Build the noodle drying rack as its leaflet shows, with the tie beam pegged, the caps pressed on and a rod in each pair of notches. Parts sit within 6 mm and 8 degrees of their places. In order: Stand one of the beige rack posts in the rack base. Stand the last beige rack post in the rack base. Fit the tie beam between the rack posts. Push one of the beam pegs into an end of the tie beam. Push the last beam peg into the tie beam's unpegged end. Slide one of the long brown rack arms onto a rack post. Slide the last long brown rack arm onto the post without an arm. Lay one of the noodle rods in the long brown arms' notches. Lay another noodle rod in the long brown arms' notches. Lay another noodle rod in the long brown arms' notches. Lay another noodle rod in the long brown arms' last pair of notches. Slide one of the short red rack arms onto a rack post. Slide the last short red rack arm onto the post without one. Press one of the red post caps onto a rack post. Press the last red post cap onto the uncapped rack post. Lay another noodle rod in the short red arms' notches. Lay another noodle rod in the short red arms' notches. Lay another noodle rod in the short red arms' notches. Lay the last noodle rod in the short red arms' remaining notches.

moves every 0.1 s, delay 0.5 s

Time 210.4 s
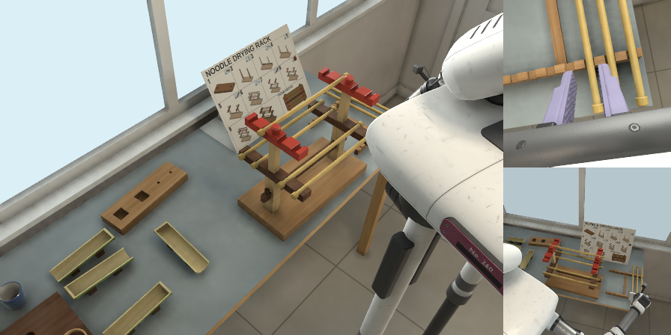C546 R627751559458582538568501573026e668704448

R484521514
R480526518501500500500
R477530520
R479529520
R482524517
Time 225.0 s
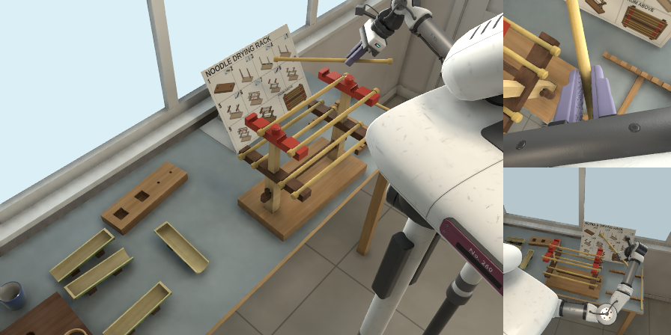C546 R570696551443582497495500600011e645677479

R462492453499478500500
R464502456499480500500
R471512464500485501500
R481520475500489501500
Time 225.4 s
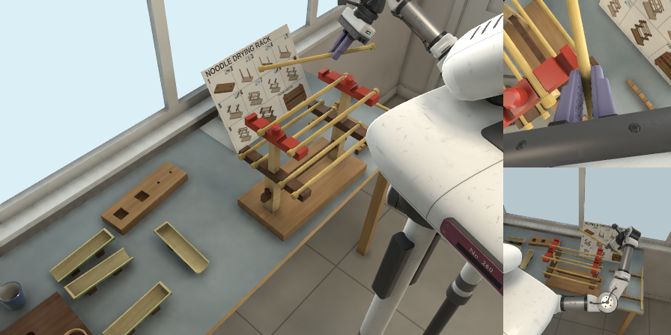C546 R555683535448582477459499591011e636672485

R490523488
R496521497499498500500
R500513500
R501505500
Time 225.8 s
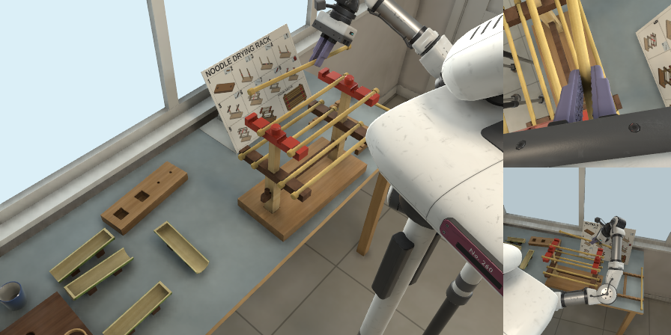C546 R540681517457582463434500576011e629673489

hold
hold
R500504500
R501509499
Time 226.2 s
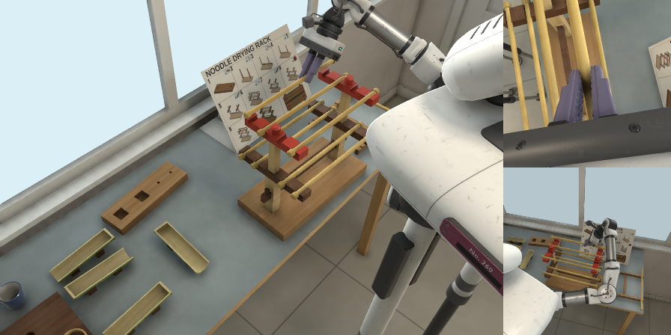C546 R537689513459582459429500571011e629678490

R501511499
R500510499
R500509500
R500508500
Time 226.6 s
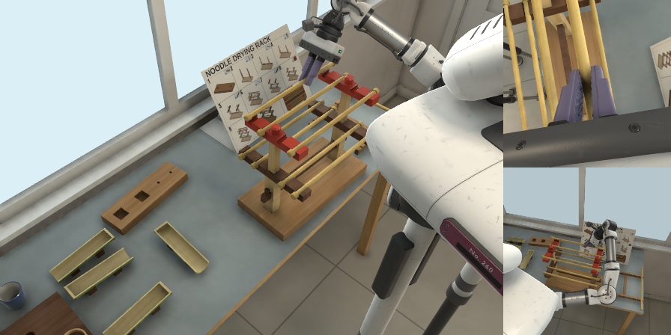C546 R537690513459582459429500571011e629678490

R500505500
R500502500
hold
hold
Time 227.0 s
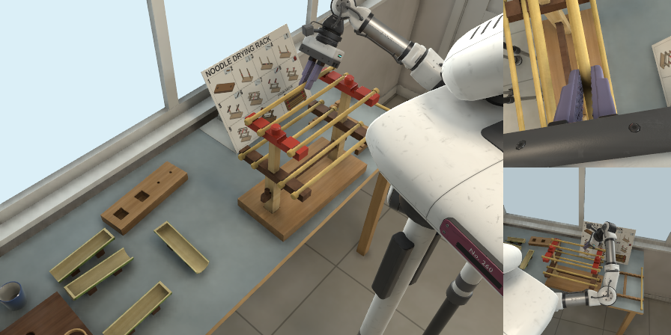C546 R537694512459582459429500571011e630681489

R500500500501500500514
R500500500501500500511
hold
hold
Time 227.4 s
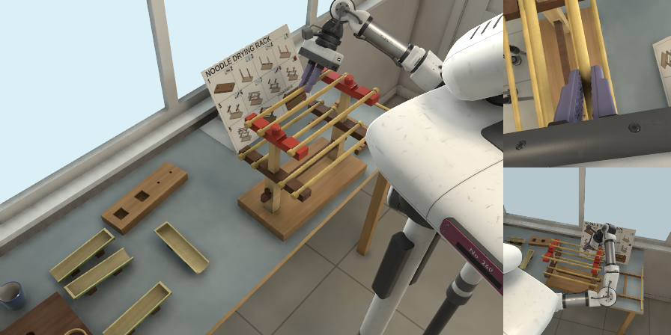C546 R537695512459582459429500571011e630682489

hold
hold
hold
hold
hold
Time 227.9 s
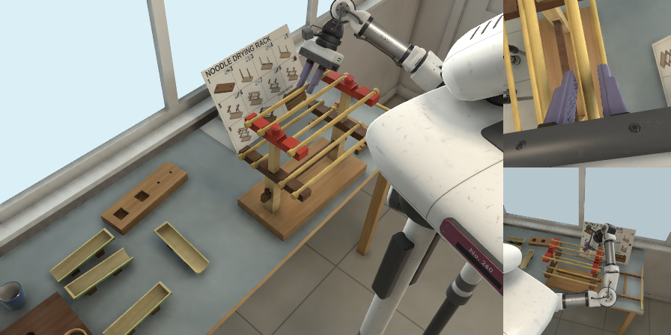C546 R537695512459582460429499571025e631682489

hold
R504493503
R508484508
R515476515500503500500
R521473520500507500500
R533477526500511500500e515484490
R542484530500514500504
R549494533499517500500
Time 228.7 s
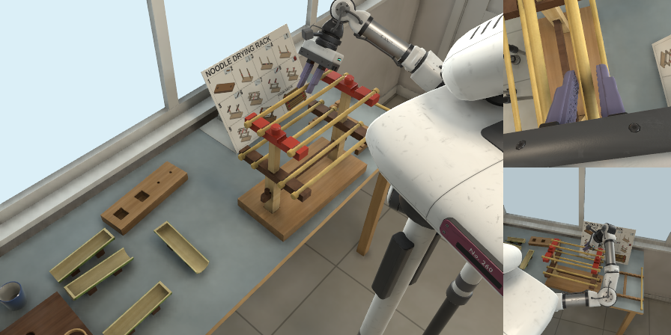C546 R538694513459582460429499571022e631680489

R551502534500520500500
R553512534500522499500
R554519532500523499500
R555526530500524500500
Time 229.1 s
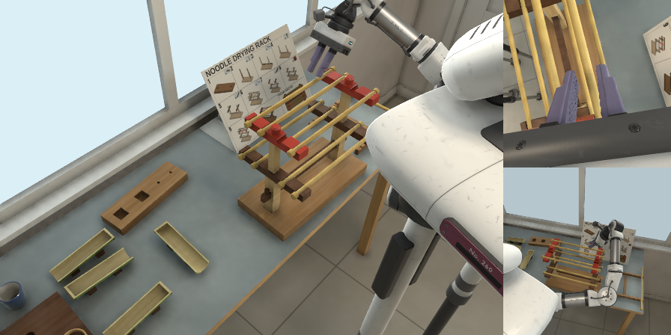C546 R548684522455582465437499578022e635674486

R555531528500526500500
R553535525500526500500
R551537522500526500500
R549541521500526500503
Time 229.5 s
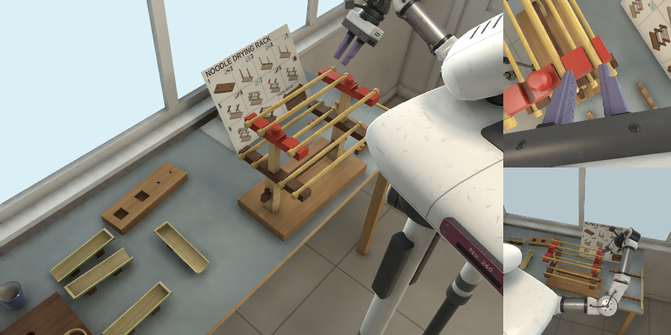C546 R569686535447582478461500592026e646677479

R549542520500526499500e521519472
R549544520500525499500e517517476
R549544519501524499497
R548545520501523500500
